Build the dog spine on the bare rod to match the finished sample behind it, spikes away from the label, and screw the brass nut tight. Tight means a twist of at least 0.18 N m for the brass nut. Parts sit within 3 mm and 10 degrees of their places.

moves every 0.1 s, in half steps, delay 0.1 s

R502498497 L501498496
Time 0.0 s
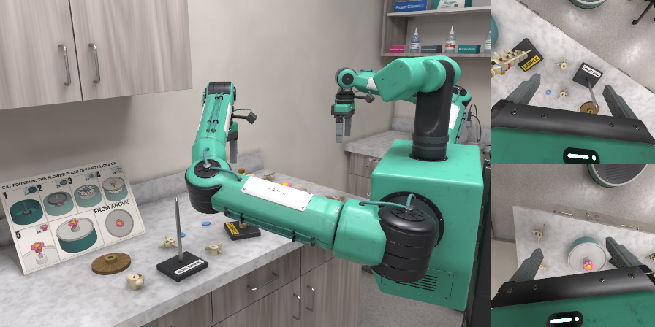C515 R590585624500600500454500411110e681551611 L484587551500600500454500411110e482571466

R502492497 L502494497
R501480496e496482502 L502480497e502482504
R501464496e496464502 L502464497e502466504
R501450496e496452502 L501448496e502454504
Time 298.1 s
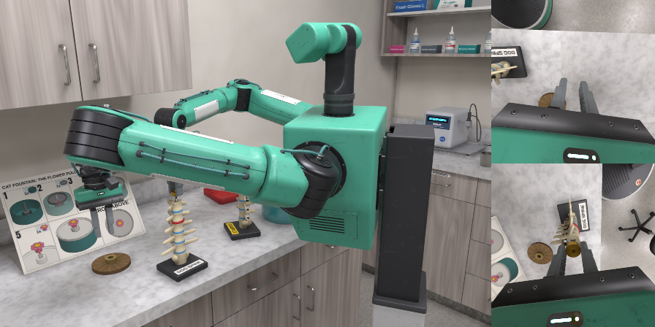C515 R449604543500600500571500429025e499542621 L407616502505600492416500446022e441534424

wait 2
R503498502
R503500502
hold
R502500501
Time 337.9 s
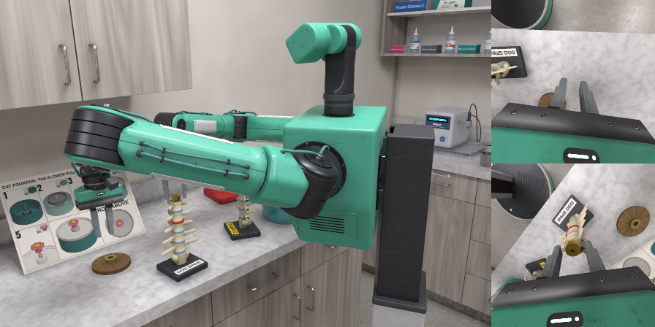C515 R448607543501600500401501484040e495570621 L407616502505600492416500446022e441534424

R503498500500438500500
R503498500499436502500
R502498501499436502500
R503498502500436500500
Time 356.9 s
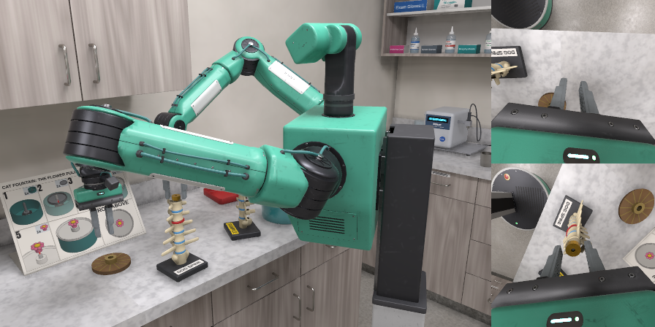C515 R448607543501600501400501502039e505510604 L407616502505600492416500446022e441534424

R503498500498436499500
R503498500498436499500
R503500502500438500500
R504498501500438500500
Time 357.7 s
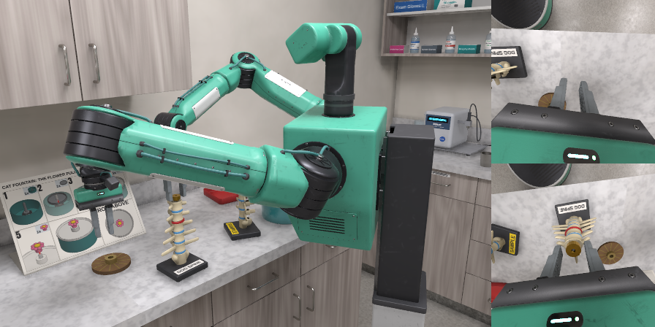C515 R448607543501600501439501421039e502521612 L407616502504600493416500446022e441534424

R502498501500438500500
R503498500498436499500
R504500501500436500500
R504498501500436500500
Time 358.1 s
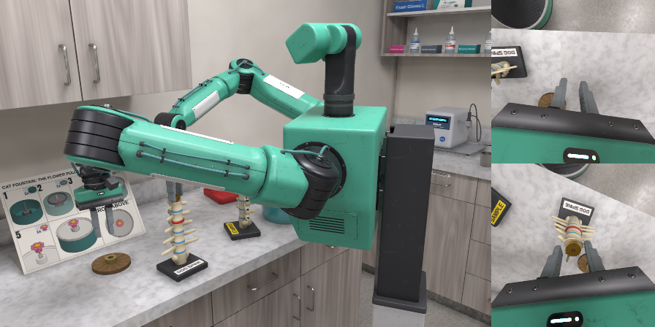C515 R448607543501600501481501402039e501527615 L407616502505600493416500446022e441534424

R504498501500438500500
R503498500500438500500
R502500501500436500500
R502498501500436500500
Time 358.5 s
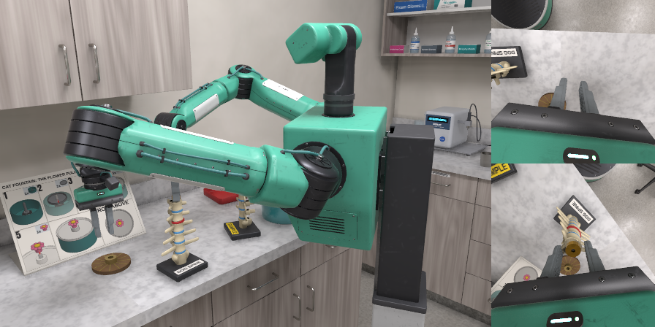C515 R448607542500600501526501404039e500531617 L407616502504600493416500446022e441534424

R503500502500436500500
R504498501500438500500
R504498501498438499500
R503498500500442500500
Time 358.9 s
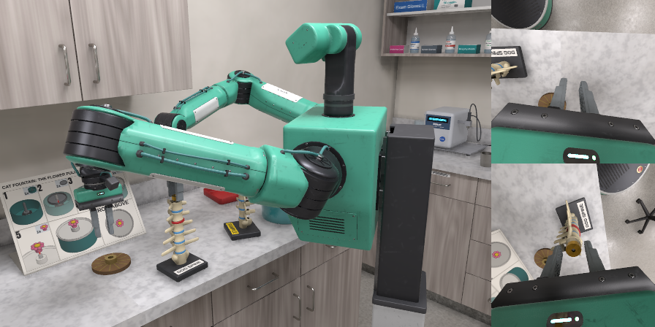C515 R449607542500600501567501426039e500536619 L407616502505600492416500446022e441534424

R502500501500464500500
hold
R504498501
hold
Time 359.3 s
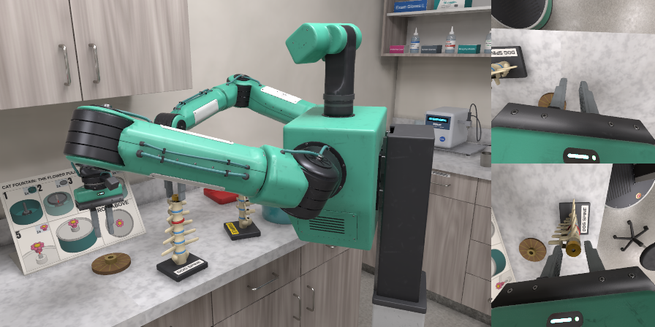C515 R449607542500600501581500442039e499538619 L407616502505600492416500446022e441534424

hold
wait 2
R503498502500500500495
hold
R503498500500500500495
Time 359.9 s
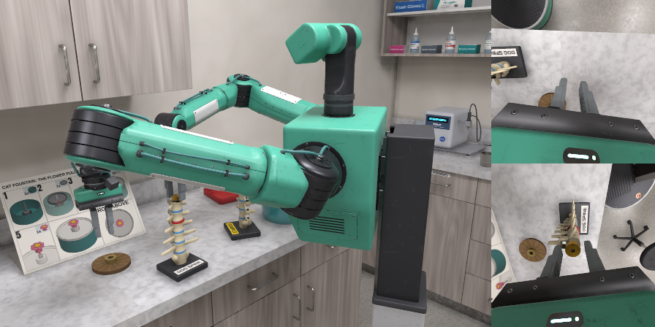C515 R449607543500600501581500442034e499537619 L407616502505600492416500446022e441534424

R503498500499500502495
hold
R503498502500500500495
hold
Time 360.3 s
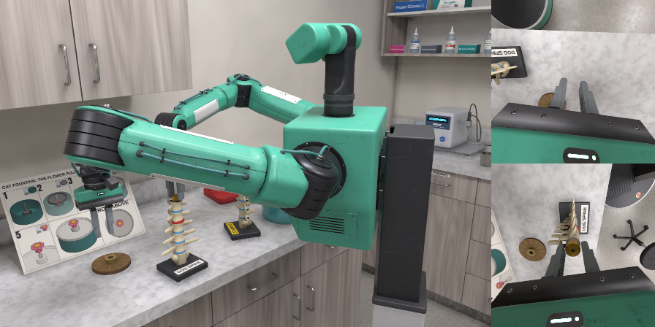C515 R449607542500600500581500442025e499538619 L407616502505600492416500446022e441534424

R504498501500500500495
hold
R504498501500500500495
R504498501500500500504
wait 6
R503498502
hold
hold
hold
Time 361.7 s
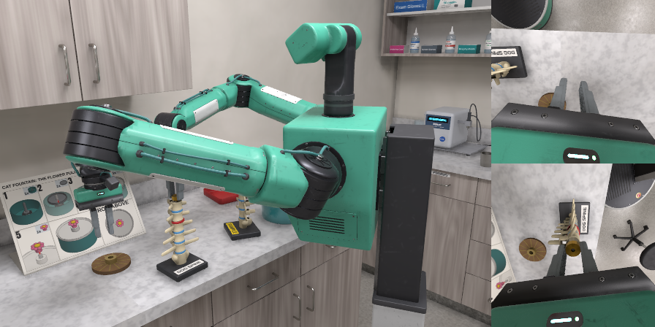C515 R449607542500600500581500442025e499538619 L407616502505600493416500446022e441534424

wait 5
R503498502500508500500
R503498502500536500500
R503498502500566500500
R503498500502580501500
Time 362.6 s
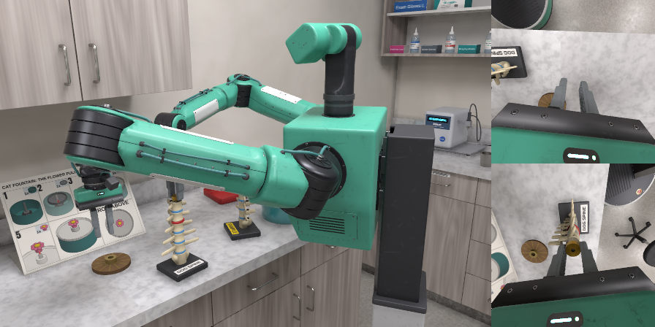C515 R449607542500600500570500429025e500537619 L407616502505600493416500446022e441534424

R503498500502582501500
R503498500500582500500
R504498501500582500500
R503498502502582501500
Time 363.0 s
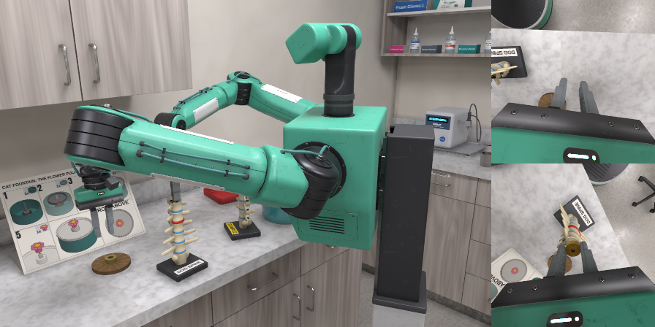C515 R448607542501600501518501402025e500534618 L407616502505600492416500446022e441534424

R503498502502582501500
R504498501502582501500
R504498501502582501500
R504498501500582500500
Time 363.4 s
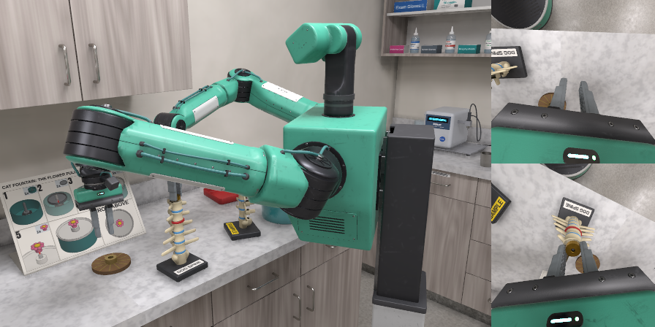C515 R448607543501600501459501409025e500532617 L407616502505600492416500446022e441534424

R504498501500582500500
R504498501500582500500
R503498500502582501500
R503498500502582501500
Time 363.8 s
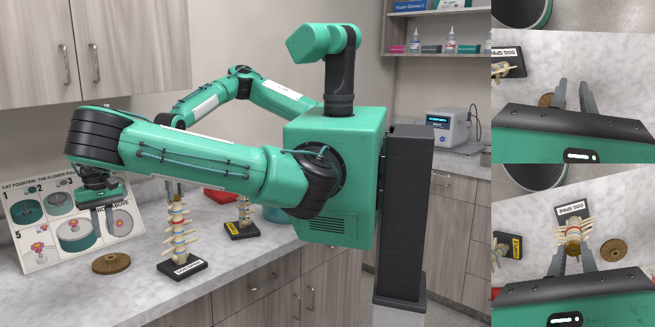C515 R448607543501600501415501447025e501529616 L407616502505600492416500446022e441534424

R503498500500582500500
R504498501500582500500
R504498501500578500500
R504498501500558500500
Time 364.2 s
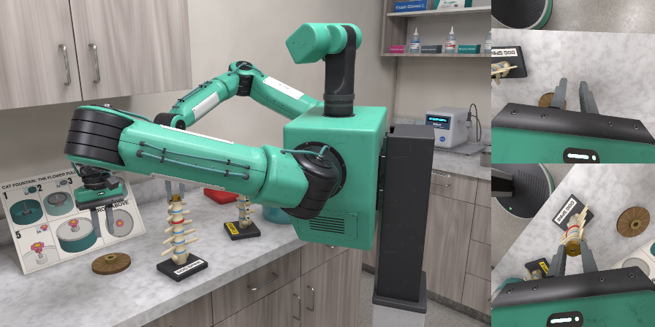C515 R448607543501600500400501504025e502525614 L407616502505600492416500446022e441534424

R503498500502536501500
R503498500502526501500
R503498500500524500500
R503498500499524502500
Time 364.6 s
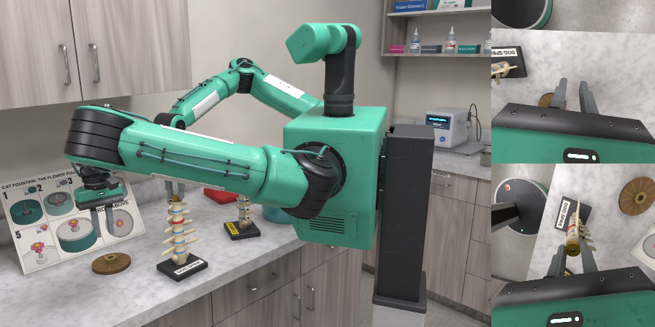C515 R448607543501600501405501531025e502524613 L407616502505600492416500446022e441534424

R503498500500524500500
R504498501500526500500
R504498501500526500500
R504498501500526500500
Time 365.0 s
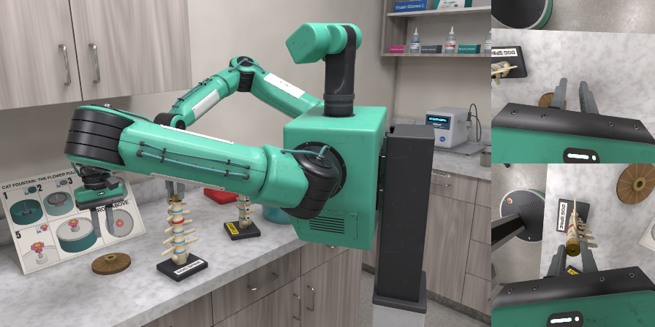C515 R448607543501600500411501546025e502522612 L407616502505600492416500446022e441534424

R503498502502520501500
R503498502502510501500
hold
hold
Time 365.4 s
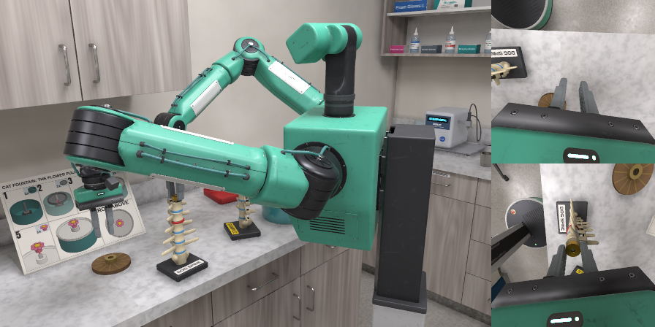C515 R448608543501600500419501558025e506508601 L407616502505600493416500446022e441534424

hold
R503498502500500500515
R503498502500500500514
hold
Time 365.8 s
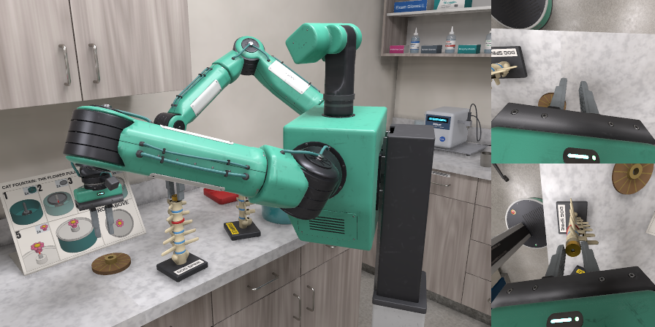C515 R448608544501600500419501558039e506507601 L407616502505600492416500446022e441534424

hold
hold
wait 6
R504498501500488500500
R504498501500464500500
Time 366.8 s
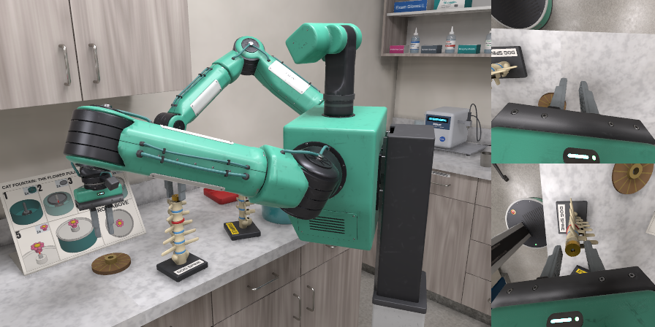C515 R448607544501600500417501556039e506508601 L407616502505600493416500446022e441534424

R503498500500444500500
R503500502500438500500
R503500502498436499500
R503498502498436499500
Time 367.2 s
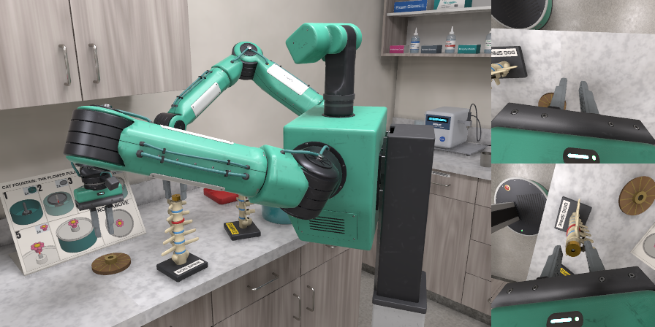C515 R448608543501600501401501516039e504513606 L407616502505600493416500446022e441534424

R504498501500436500500
R503498500499438502500
R503498500500438500500
R504498501500436500500
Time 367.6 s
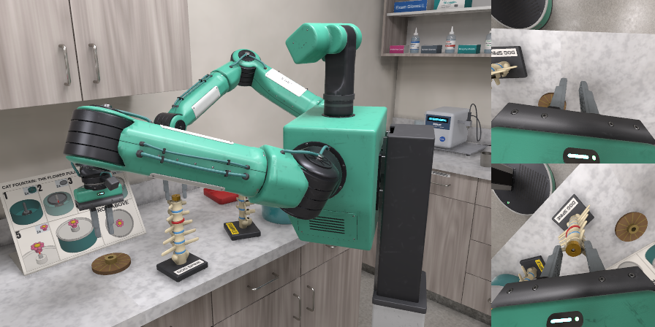C515 R448607543501600501405501470039e503519610 L407616502504600493416500446022e441534424

R504500501500436500500
R503500502500438500500
R503498502500438500500
R503498500498436499500
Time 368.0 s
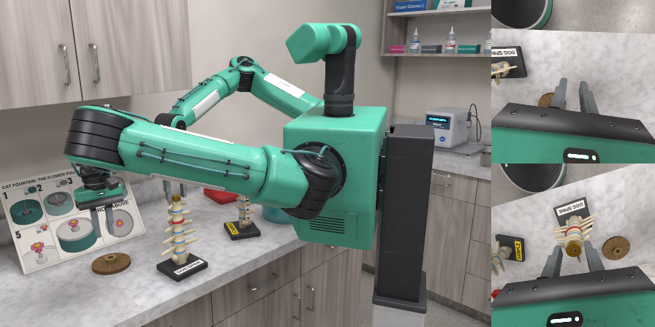C515 R448607543501600501428501431039e502524614 L407616502505600493416500446022e441534424

R503500500500436500500
R503498500500436500500
R503498502500436500500
R503498502500436500500
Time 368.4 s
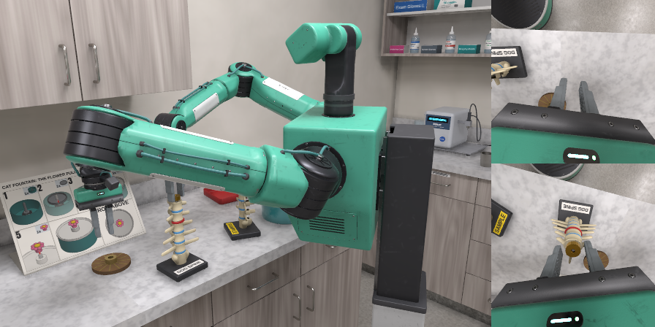C515 R448607542500600501468501405039e501529616 L407616502505600493416500446022e441534424

R503500502500438500500
R503498500498438499500
R503498500500438500500
R503498500500436500500
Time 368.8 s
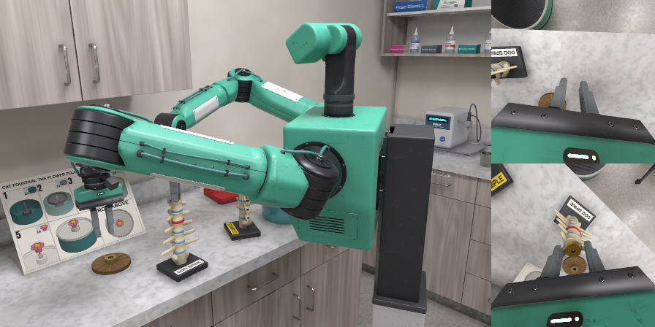C515 R448608542501600501507501400039e500532618 L407616502504600492416500446022e441534424

R504498501500436500500
R503498502500436500500
R503498502500436500500
R503500502500438500500
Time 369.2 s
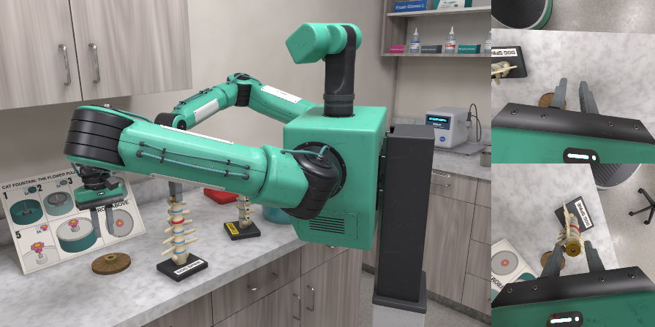C515 R449607542500600501556501417039e499538619 L407616502504600492416500446022e441534424

R502500501500438500500
R503498500500448500500
R503498500500472500500
hold
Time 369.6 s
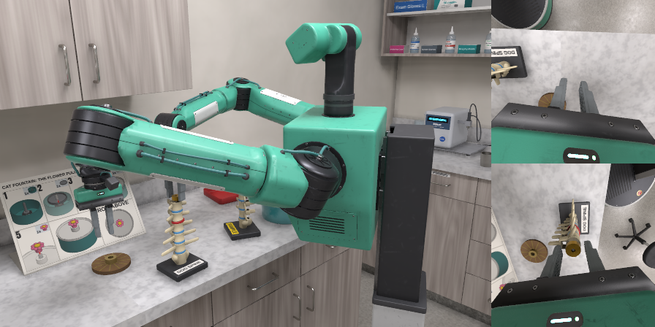C515 R449608542500600501581501442039e499541620 L407616502505600492416500446022e441534424

hold
R504498501
hold
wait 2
R503498502500500500495
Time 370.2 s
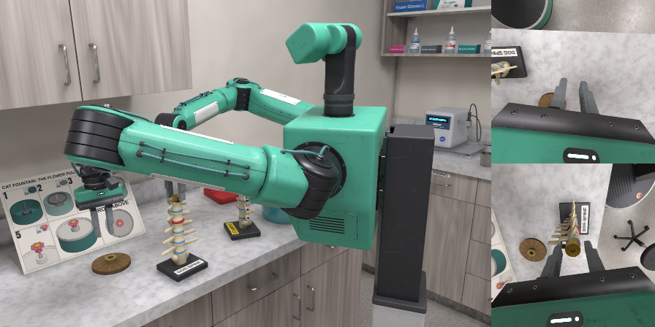C515 R449608542500600501581501442039e499541620 L407616502505600492416500446022e441534424

hold
R503498500500500500495
R503498500
R504498501499500502495
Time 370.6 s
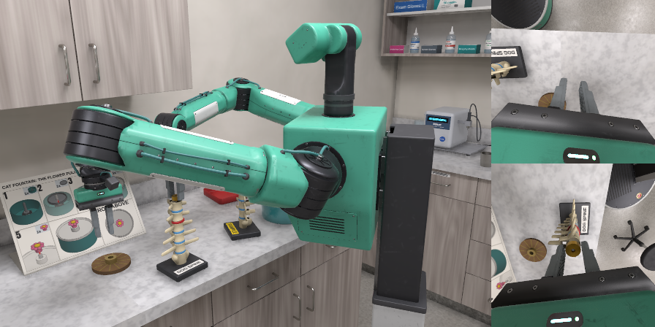C515 R449607542500600501581501442029e499541620 L407616502505600492416500446022e441534424

hold
R504498501500500500495
hold
R504498501500500500495
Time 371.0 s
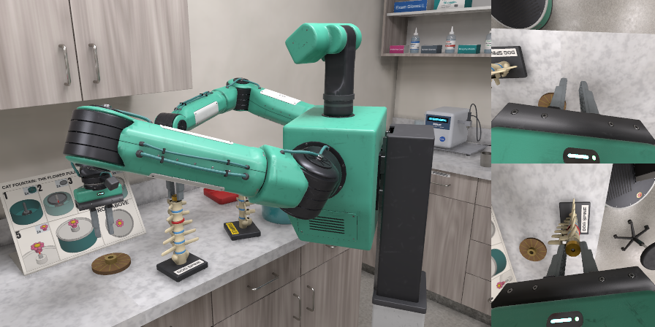C515 R449607542500600501581501442025e499541620 L407616502505600492416500446022e441534424

R504498501500500500504
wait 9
R503498502
hold
hold
hold
hold
hold
hold
R503500502500514500500
R503500502500546500500
R504500501500572500500
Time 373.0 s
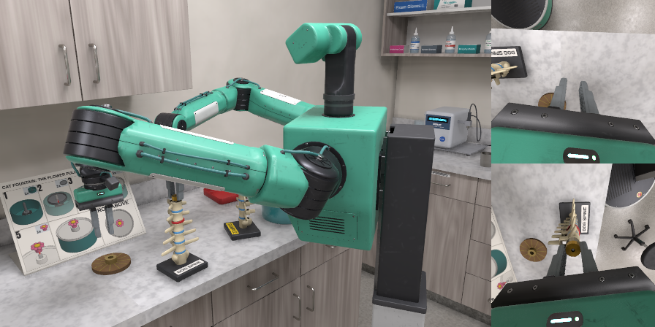C515 R449607542500600501577501436025e499540620 L407616502504600493416500446022e441534424

R503498500500582500500
R503498500500582500500
R504498501500580500500
R504498501500582500500
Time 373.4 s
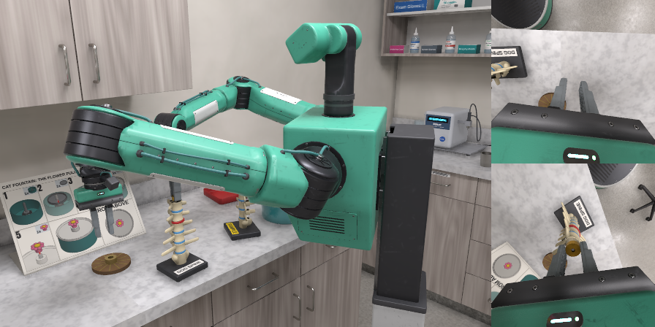C515 R448607542500600501528501404025e499539619 L407616502505600492416500446022e441534424

R504498501502582501500
R504498501502582501500
R504498501500582500500
R504498501500582500500
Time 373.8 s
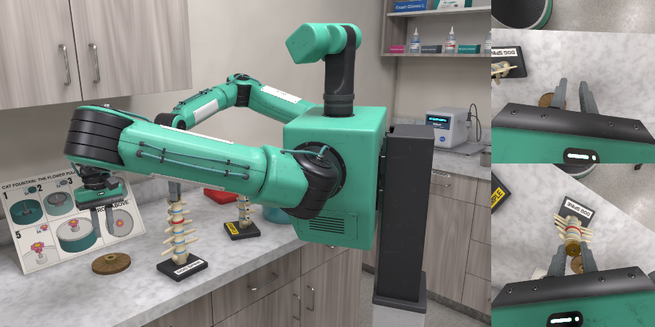C515 R448608543500600501469501405025e499536619 L407616502505600492416500446022e441534424

R504498501500582500500
R504498501502582501500
R503498500502582501500
R502498501500582500500
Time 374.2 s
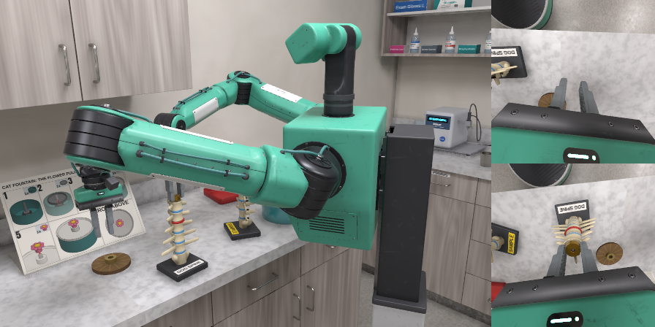C515 R448608543501600501421501439025e500534618 L407616502505600492416500446022e441534424

R503498500500582500500
R503498500500582500500
R503498500500582500500
R503498500500572500500
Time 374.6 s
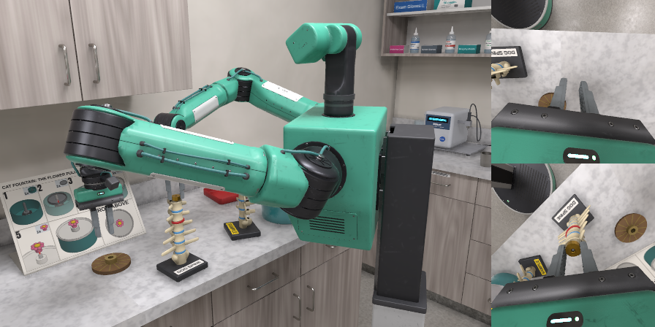C515 R448608543501600500400501494025e500531617 L407616502504600492416500446022e441534424

R503498500502548501500
R502498501502530501500
R502498501500524500500
R503498500499522502500
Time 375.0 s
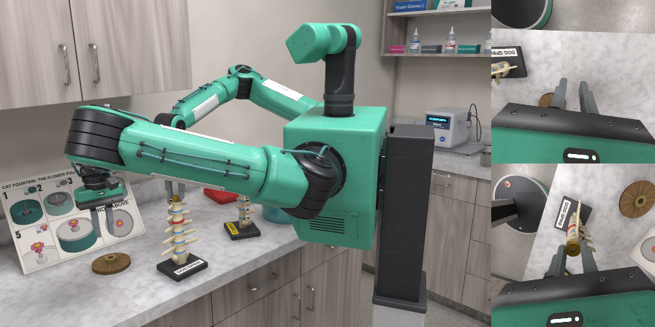C515 R448608543501600501404501527025e501529616 L407616502504600492416500446022e441534424

R503498500500522500500
R504500498500522500500
R504500501500522500500
R504498501500522500500
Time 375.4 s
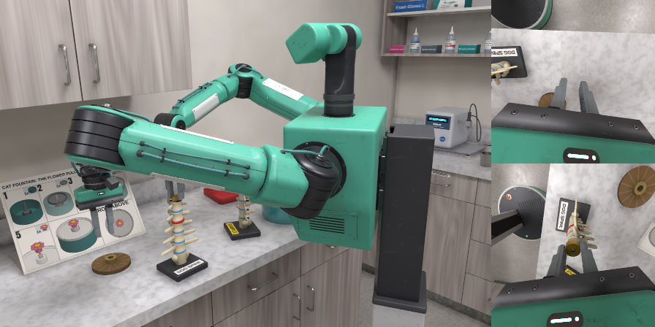C515 R448608543501600501409501542025e501527615 L407616502505600492416500446022e441534424

R503498502500522500500
R504498501502524501500
R504498501502518501500
hold
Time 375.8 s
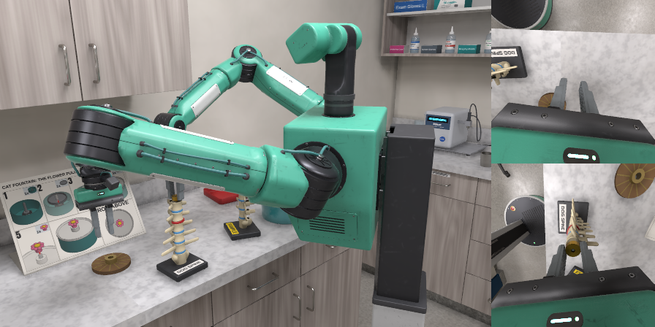C515 R448608543501600500418501557025e506508601 L407616502505600492416500446022e441534424

hold
hold
R504498501500500500514
hold
